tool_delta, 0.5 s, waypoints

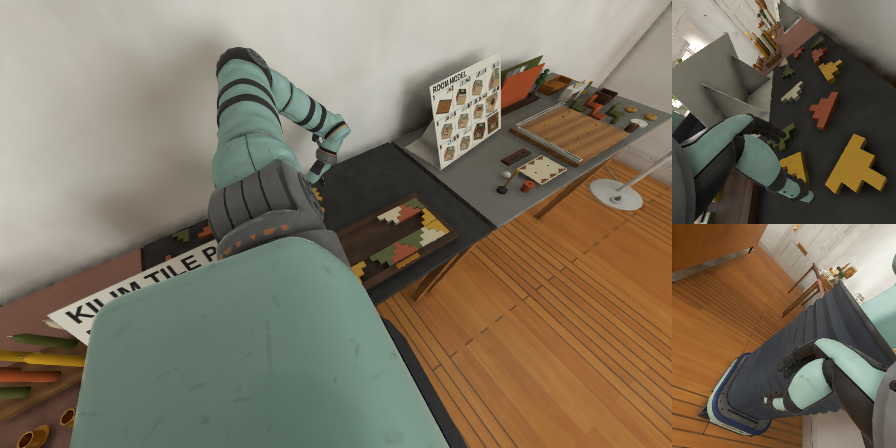R 307 570 -190, 0 100 0, -98 0 -20, 32, tips 13 18 105, 18 62 105, 3 62 105. L -99 549 516, -5 100 3, 60 1 80, 74, tips 13 3 105, 18 -83 106, 3 -84 106. Base. Head 66 54. Camera 635, -4 82 57, 100 5 0

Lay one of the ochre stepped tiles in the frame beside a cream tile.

R499500500500500500533t500483500i500516500m500516500 L545537540504518464479t500482501i500514501m500510500 B500500500
